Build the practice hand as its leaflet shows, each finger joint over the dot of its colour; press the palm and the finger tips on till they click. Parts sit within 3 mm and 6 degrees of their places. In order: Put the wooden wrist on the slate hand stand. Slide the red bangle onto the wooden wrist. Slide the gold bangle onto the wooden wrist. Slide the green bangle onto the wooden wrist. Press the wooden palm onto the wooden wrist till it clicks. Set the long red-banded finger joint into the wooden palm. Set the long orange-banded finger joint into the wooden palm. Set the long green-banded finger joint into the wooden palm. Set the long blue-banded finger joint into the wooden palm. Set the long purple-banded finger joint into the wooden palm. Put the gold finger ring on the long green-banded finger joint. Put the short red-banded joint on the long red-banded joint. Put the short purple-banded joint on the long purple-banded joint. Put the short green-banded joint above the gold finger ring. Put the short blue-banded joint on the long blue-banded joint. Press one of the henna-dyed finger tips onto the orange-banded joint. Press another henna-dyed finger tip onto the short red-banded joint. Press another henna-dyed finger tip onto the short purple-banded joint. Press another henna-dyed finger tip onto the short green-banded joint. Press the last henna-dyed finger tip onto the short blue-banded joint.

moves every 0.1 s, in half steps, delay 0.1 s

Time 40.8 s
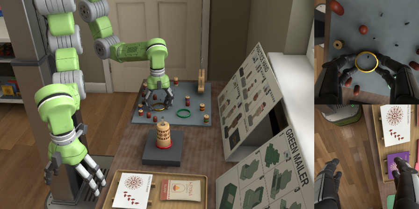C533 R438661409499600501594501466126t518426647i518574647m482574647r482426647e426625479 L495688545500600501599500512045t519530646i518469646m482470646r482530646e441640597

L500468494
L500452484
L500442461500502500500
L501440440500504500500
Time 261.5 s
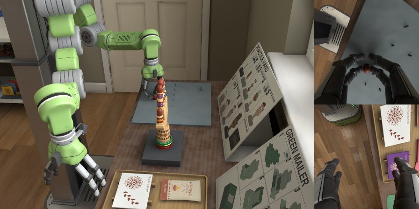C533 R438661409500600501594501466126t518426647i518574647m482574647r482426647e426624479 L489687568500600500595500532006t519511647i518488647m482485648r482515648e424629609

Lt500495500i500506500r500499499
Lt500498499i500504498m500507498r500493498
Lt500495497i500508495m500512496r500488496
Li500509495m500512496r500488496
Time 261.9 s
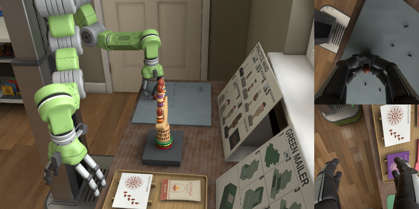C533 R438661409500600501594501466126t518426647i518574647m482574647r482426647e426624479 L489687568500600500595500532000t519506647i518493647m482484647r482515647e424629609

Lt500495497i500508496m500512496
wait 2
L499492502
L500480500
L502464492
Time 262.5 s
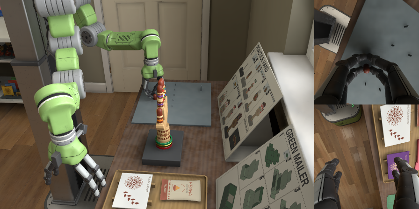C533 R438661409500600501594501466126t518426647i518574647m482574647r482426647e426624479 L489687568500600500595500532000t519506646i518494646m482486647r482514647e424629609

L503448482
L506436460500502500500
L509430440499504502500
L513428427499508502500
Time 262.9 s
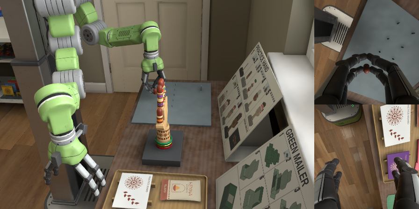C533 R438661409500600501594501466126t518426647i518574647m482574647r482426647e426624479 L490676563501600500595499531000t519506646i518494646m482486647r482514647e428626607

L515430419500510500500
L514430415500512500500
L513430412499514502500
L513430412499516502500
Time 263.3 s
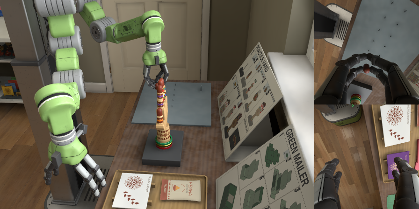C533 R438661409499600501594501466126t518426647i518574647m482574647r482426647e426624479 L493661546500600501597499525000t519506646i518494646m482486647r482514647e440620597

L512432414498516499500
L514432415498516499500
L514432415498516499500
L512432414498516499500
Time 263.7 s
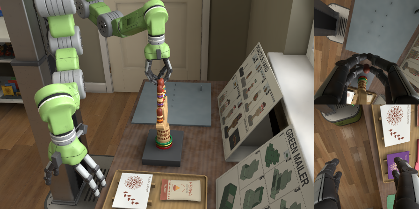C533 R438661409499600501594501466126t518426647i518574647m482574647r482426647e426624479 L496646526500600501599500513000t519506646i518494646m482486647r482514647e451608582

L511430418498514499500
L510426422498514499500
L507424425496516499500
L505430433496516499500
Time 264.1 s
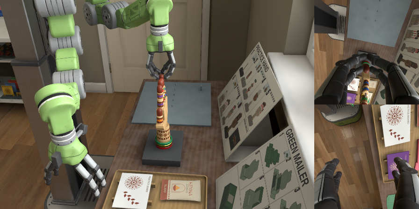C533 R438661409499600501594501466126t518426647i518574647m482574647r482426647e426624479 L499631507500600502600500502000t519506646i518494646m482486647r482514647e459594567

L505440441498516499500
L505456450498514499500e515452457
L503476457498510499500e511470466
L500510475498508499500e506504479
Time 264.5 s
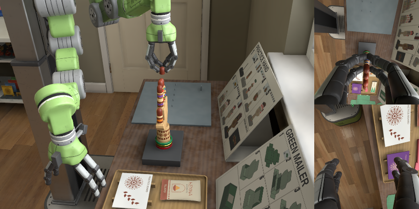C533 R438661409499600501594501466126t518426647i518574647m482574647r482426647e425624480 L500618494500600501599501490000t519506646i518494646m482486647r482514647e463581556

L501536490499506498500
L501534498
L498518501
L497506503498500499500
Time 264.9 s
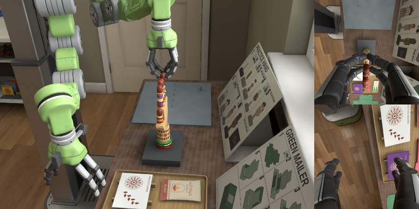C533 R438661409499600501594501466126t518426647i518574647m482574647r482426647e425624480 L500622489500600501599500486000t519506646i518494646m482486647r482514647e464584553

hold
hold
L499506502
L499512504
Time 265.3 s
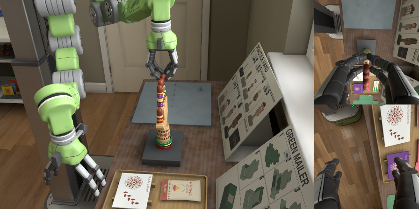C533 R438661409499600501594501466126t518426647i518574647m482574647r482426647e425624480 L500623490500600500599500486000t519506646i518494646m482486647r482514647e464585553

L497512503e497504503
L498510501498500499500e497500503
L498508501
L498506501t500495498r500491496
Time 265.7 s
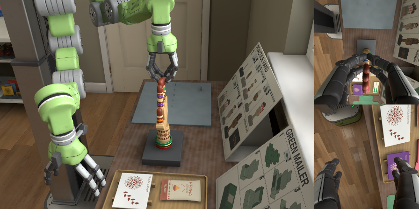C533 R438661409499600501594501466126t518426647i518574647m482574647r482426647e425624480 L500626489500600500599500486000t519505645i518495645m482488646r482512646e463586554

L499504502
hold
L499502504
hold
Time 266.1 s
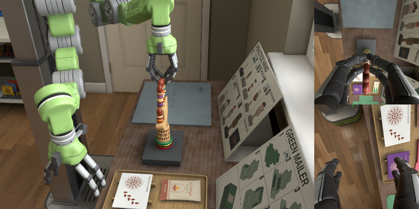C533 R438661409499600501594501466126t518426647i518574647m482574647r482426647e425624480 L500627489500600499599499486000t519506646i518494645m482488646r482513646e463587554

hold
L499502504t500493497i500510495m500512495r500487495
L498502506t500490495i500515493m500518493r500482493
L498504506t500489495i500515492m500519492r500481492
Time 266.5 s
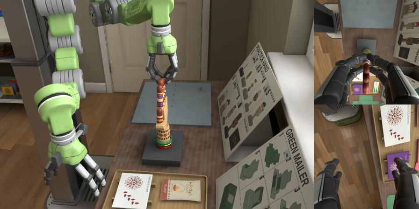C533 R438661409499600501594501466126t518426647i518574647m482574647r482426647e425624480 L500627489500600499599499486000t519506646i518494646m482486646r482514646e463587554

L498506506i500515492
L498510506i500515492
L499514504
L499516504m500519492
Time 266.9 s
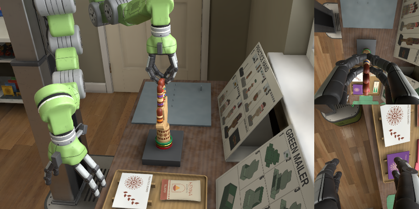C533 R438661409499600501594501466126t518426647i518574647m482574647r482426647e425624480 L500627490501600499599499486000t519505646i518495645m482486646r482514646e463587554

L497516505
L497514505
L497514503
L499512504
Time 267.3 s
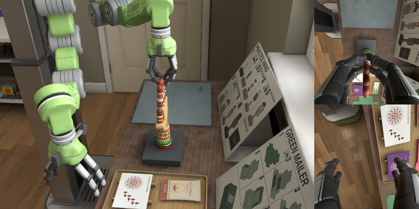C533 R438661409499600501594501466126t518426647i518574647m482574647r482426647e426624480 L500629490501600499599499486000t519505646i518496644m482490645r482511645e463589555

Lr500483493
hold
L498508501
Li500512495r500483493
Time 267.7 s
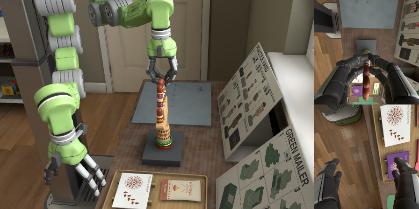C533 R438661409499600501594501466126t518426647i518574647m482574647r482426647e426624480 L500630490501600499599499486000t519509648i518497643m482489645r482511645e463589555

Lt499493496i500503499m500510496r500490496
Lt499503498i500490503m500498500r500502500
Lt499509498i500480505m500490501r500511501
Li500480504m500489501r500512501
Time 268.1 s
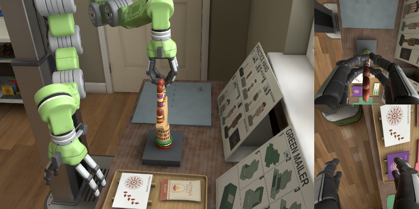C533 R438661409499600501594501466126t518426647i518574647m482574647r482426647e426624480 L500630490501600500599499486000t519512648i518498642m482488645r482511645e463590555

Lt500508500i500487502m500490501r500511501
Li500494501m500496501r500504501
hold
L497496503r500499500
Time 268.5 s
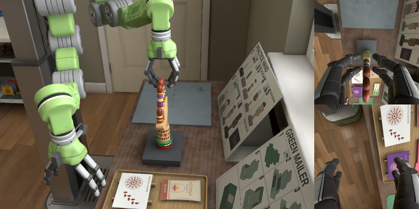C533 R438661409499600501594501466126t518426647i518574647m482574647r482426647e425624480 L500631490500600500599500486025t519521647i518480646m482478646r482523647e463590555

L499486504
L499474504
L499454502
L499442504
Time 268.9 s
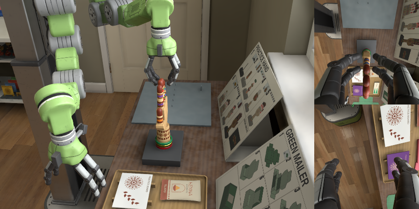C533 R438661409499600501594501466126t518426647i518574647m482574647r482426647e425624480 L500628490500600500599499486027t519522647i518478647m482478647r482522647e463588555

L501448513
L504468526t500503500i500497500m500498500r500502500
L508500548t500506500i500494500m500494500r500506500
L512530565t500506500
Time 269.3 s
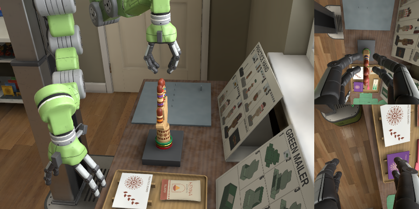C533 R438661409499600502594501466126t518426647i518574647m482574647r482426647e425624480 L501618492501600499599499486028t519522647i518478647m482478647r482522647e463580556

Re501498498 L514554580i500496500e490554553
L515564587
L512564582
L510554571
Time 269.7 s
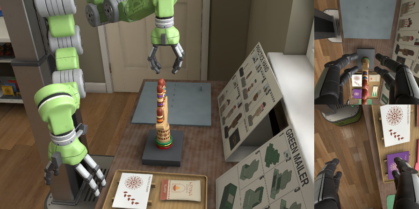C533 R438661409500600502594501466126t518426647i518574647m482574647r482426647e425624480 L504628508501600499599499486039t519528647i518472647m482472647r482528647e460591568

L507544560
L504534549
L504522534
L501512521
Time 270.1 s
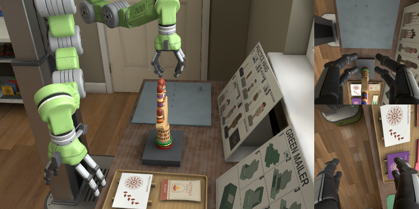C533 R438661409500600502594501466126t518426647i518574647m482574647r482426647e425624480 L506638521501600499599499486040t519528647i518472647m482472647r482528647e457598577

L499504510
hold
hold
hold
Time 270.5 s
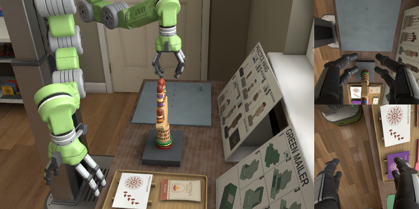C533 R438661409499600501594501466126t518426647i518574647m482574647r482426647e425624480 L506639524500600500599499486040t519528647i518472647m482472647r482528647e456600579

hold
hold
hold
hold
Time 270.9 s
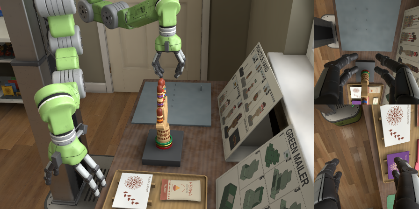C533 R438661409499600501594501466126t518426647i518574647m482574647r482426647e425624480 L506639524501600500599499486040t519528647i518472647m482472647r482528647e456599579

hold
hold
hold
hold
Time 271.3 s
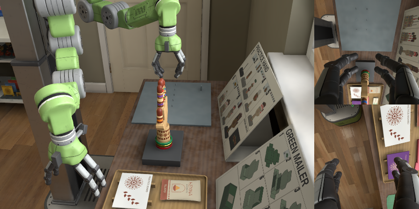C533 R438661409499600501594501466126t518426647i518574647m482574647r482426647e425624480 L506639524501600500599499486040t519528647i518472647m482472647r482528647e456599579

done
